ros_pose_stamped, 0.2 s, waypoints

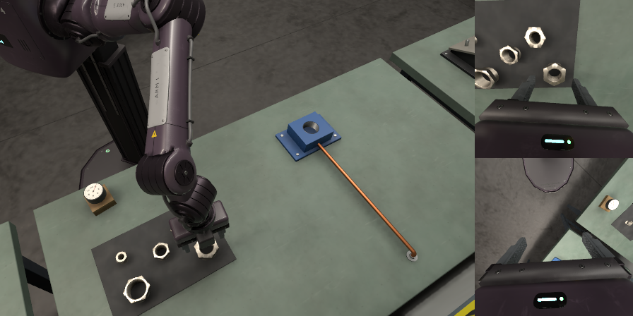R 375 24 1197, 0 0 -100, 0 100 0, 110. L 386 627 929, -1 -1 -100, -69 72 0, 72. Base. Camera 598 789 1642, -52 -20 -83, -35 94 0
right_pose: {position: {x: 0.3751, y: 0.0244, z: 1.1970}, orientation: {x: 0.000, y: -1.000, z: 0.001, w: 0.000}}
right_gripper: {position: 0.1100}
left_pose: {position: {x: 0.3857, y: 0.6274, z: 0.9294}, orientation: {x: 0.374, y: -0.928, z: 0.001, w: 0.003}}
left_gripper: {position: 0.0720}
base: {forward: 0.0000, left: 0.0000, turn_left: 0.000}

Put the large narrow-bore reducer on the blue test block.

right_pose: {position: {x: 0.3758, y: 0.0236, z: 1.1967}, orientation: {x: 0.000, y: -1.000, z: 0.000, w: 0.000}}
left_pose: {position: {x: 0.3872, y: 0.6285, z: 0.9210}, orientation: {x: 0.398, y: -0.917, z: -0.002, w: 0.002}}
base: {forward: 0.0000, left: 0.0001, turn_left: -0.001}
